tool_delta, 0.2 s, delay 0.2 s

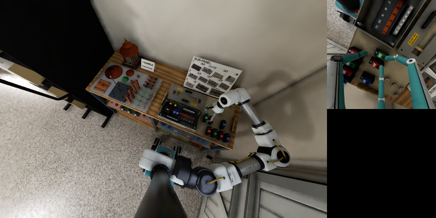R 371 852 291, 0 100 0, 39 0 92, 51, tips 0 -56 199, 17 10 199, -17 10 200. Base. Camera 988, 0 93 37, 100 1 0

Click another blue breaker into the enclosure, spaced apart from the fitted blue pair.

R385518504500499501499t500500500i500500500m500500500 B500500500
